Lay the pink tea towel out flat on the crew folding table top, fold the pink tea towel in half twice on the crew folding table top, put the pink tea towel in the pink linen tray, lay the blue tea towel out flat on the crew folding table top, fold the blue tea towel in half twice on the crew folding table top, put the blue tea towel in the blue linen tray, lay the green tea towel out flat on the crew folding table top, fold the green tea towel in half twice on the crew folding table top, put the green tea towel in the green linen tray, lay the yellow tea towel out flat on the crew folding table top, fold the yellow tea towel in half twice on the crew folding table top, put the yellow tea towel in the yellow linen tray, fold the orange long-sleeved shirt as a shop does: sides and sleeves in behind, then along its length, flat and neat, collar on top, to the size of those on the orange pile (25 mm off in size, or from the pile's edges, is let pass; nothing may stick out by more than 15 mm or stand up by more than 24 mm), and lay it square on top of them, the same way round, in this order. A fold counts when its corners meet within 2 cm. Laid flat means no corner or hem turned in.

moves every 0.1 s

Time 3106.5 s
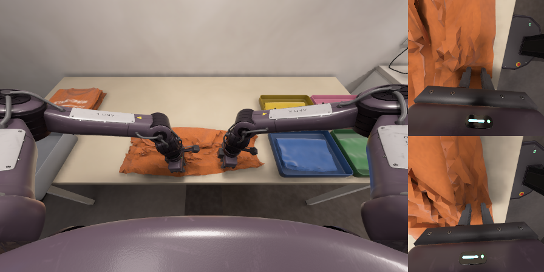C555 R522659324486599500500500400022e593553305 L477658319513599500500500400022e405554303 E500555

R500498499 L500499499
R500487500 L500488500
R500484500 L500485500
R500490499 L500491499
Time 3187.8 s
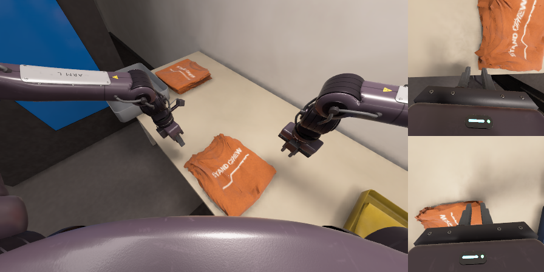C555 R580623321511599509564500423020e623531269 L475630337528596493562476426025e402530300 E500555

B499502495
B497506485
B494511474
B492516464
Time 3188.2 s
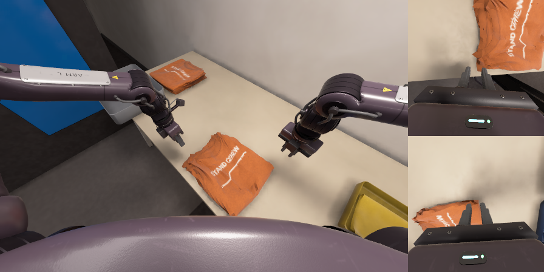C555 R580623321511599509564500423020e622531271 L475630336528596493562476426025e401530299 E500555

B490520454
B489523446
B488526439
B487529432
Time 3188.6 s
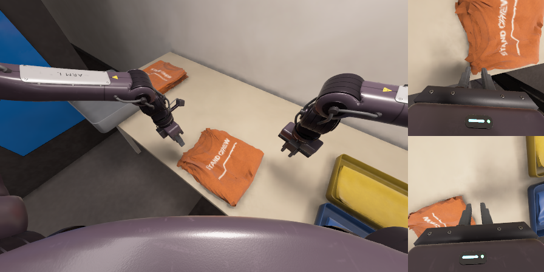C555 R580623321511599509564500423020e622531274 L475630337528596493562476426025e401530298 E500555

B486531427
B486533424
B485534422
B485534422
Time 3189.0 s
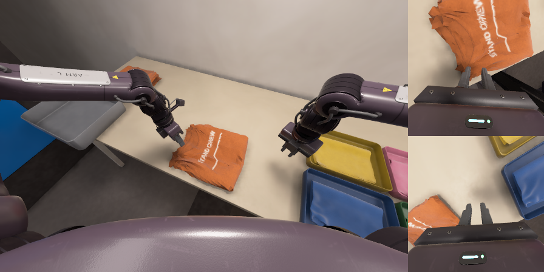C555 R580623321511599509564500423020e623531274 L475630337528596493562476426025e401530298 E500555

B485533422
B486532425
B487530429
B488528434
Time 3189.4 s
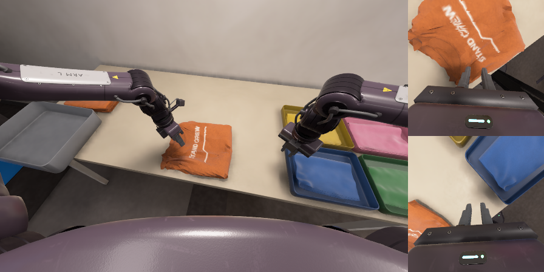C555 R580623321511599509564500423020e623531274 L475630337528596493562476426025e401530299 E500555

B488525441
B489522448
B492519457
B494514467
